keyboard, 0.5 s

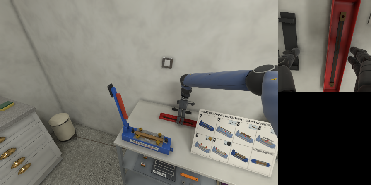R 361 732 762, -1 100 -4, -33 -4 -94, 141, tips 0 -82 177, 15 82 178, -15 81 178. Camera 762, 0 54 84, 100 0 0

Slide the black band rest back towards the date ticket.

> a42 r75 s13 thumb 0 -1 0
